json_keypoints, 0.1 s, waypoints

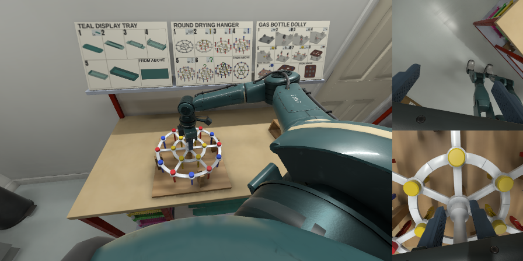R 450 -282 950, -1 -1 -100, -94 35 0, 37. L 406 398 1162, 0 0 -100, 0 -100 0, 110. Base. Head -37 42. Camera 96 -51 1413, 59 -45 -67, -61 -79 0
{"right": {"points": [451.3, -281.4, 1070.3, 477.2, -292.3, 950.2, 423.7, -272.1, 950.4]}, "left": {"points": [405.6, 398.3, 1281.9, 405.7, 333.3, 1161.9, 405.5, 463.3, 1161.9]}, "base": [0.0, 0.0, 0.000], "head": [-0.653, 0.728]}

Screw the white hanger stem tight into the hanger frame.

{"right": {"points": [452.7, -281.2, 1073.3, 479.3, -291.6, 953.2, 424.4, -272.4, 953.4]}, "left": {"points": [405.7, 398.2, 1281.3, 405.8, 333.2, 1161.3, 405.7, 463.2, 1161.3]}, "base": [0.1, 0.2, 0.000], "head": [-0.640, 0.730]}
